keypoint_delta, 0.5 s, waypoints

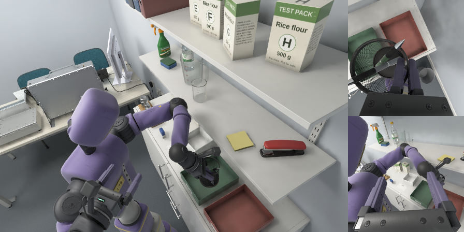R -182 443 274, 38 7 92, 92 4 -38, 68. L 46 710 408, 59 81 -5, -7 -1 -100, 7. Camera 1105, -9 69 72, 99 13 0

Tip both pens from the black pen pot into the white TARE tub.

R501601500500501500500501500 L500601500501501507500500494
